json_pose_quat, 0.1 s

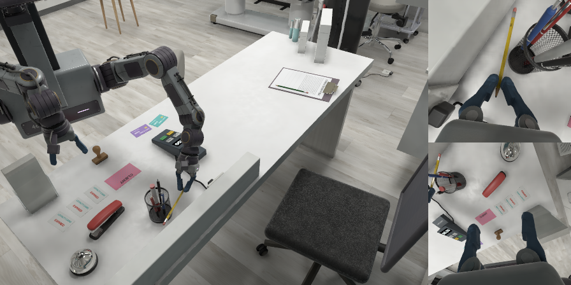R 367 -19 316, 0 0 -100, 0 -100 0, 72. L 461 275 80, 37 -46 -81, -78 -63 0, 5. Base. Camera 1182 27 962, -66 34 -67, 50 87 -4
{"right": {"position": [0.367, -0.019, 0.316], "rotation": [0.001, -1.000, 0.000, 0.000], "gripper": 0.072}, "left": {"position": [0.461, 0.275, 0.080], "rotation": [0.132, 0.857, -0.412, 0.281], "gripper": 0.005}, "base": [0.000, 0.000, 0.000]}

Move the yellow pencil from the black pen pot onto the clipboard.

{"right": {"rotation": [0.000, -1.000, 0.000, 0.000]}, "left": {"position": [0.446, 0.301, 0.138], "rotation": [0.130, 0.862, -0.406, 0.273], "gripper": 0.000}}
